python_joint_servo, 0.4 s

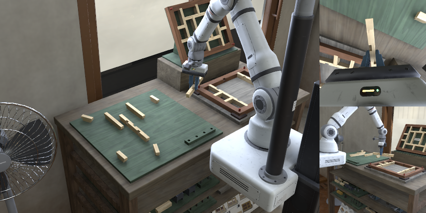R joints 13 37 106 1 35 49, 618 -121 99, -1 0 -100, 89 46 0, 15. Torso joints 588. Camera -490 996 996, 65 -53 -54, -63 -78 1
arm.servo_j([0.233, 0.645, 1.849, 0.018, 0.613, 0.849])
arm.gripper.move(0.015)
torso.move(0.588)

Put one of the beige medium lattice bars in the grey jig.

arm.servo_j([0.411, 0.685, 1.768, 0.014, 0.655, 0.871])
arm.gripper.move(0.000)
